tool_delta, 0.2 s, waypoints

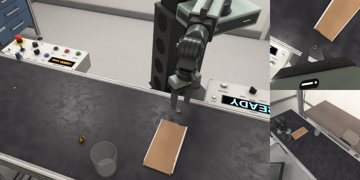R 172 694 620, 0 100 0, -90 0 -43, 50. Camera 1545, 0 71 71, 100 1 0

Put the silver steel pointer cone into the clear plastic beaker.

R500500522
